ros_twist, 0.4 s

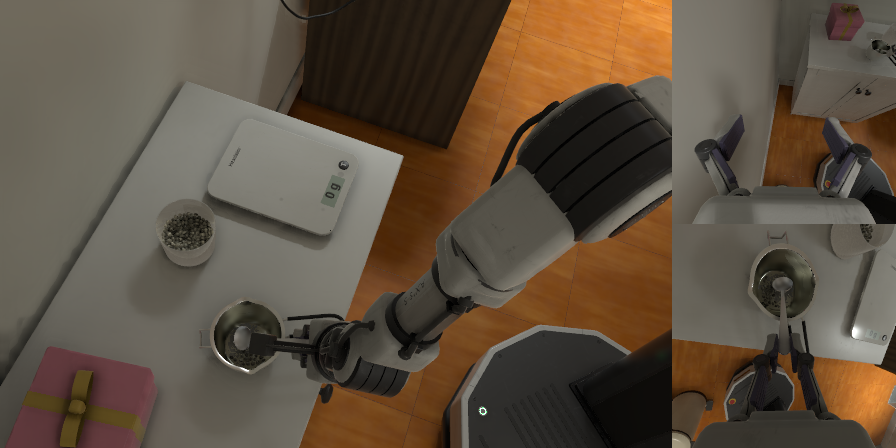R 604 -289 101, 10 -43 -90, -44 -83 35, 15. L 604 315 284, 59 -52 -62, -63 -77 4, 96. Camera 764 -58 963, -29 -39 -88, -90 43 10

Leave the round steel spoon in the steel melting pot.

right_twist: {linear: {x: 0.031, y: 0.020, z: -0.024}, angular: {x: 0.32, y: -0.58, z: -0.94}}
right_gripper: {position: 0.000}
left_twist: {linear: {x: 0.000, y: 0.000, z: 0.000}, angular: {x: 0.00, y: 0.00, z: 0.00}}
left_gripper: {position: 0.096}
